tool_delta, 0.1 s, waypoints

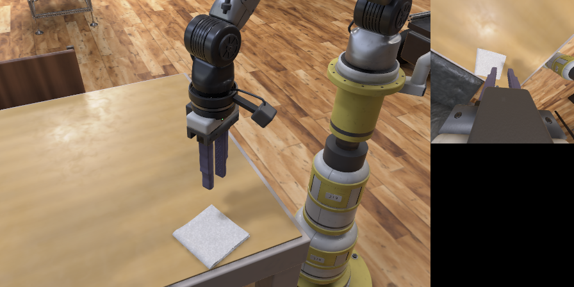R -5 445 471, 0 100 0, 59 0 81, 25. Camera 1312, 0 62 78, 100 1 0

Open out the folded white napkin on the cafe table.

R484488511500500518500
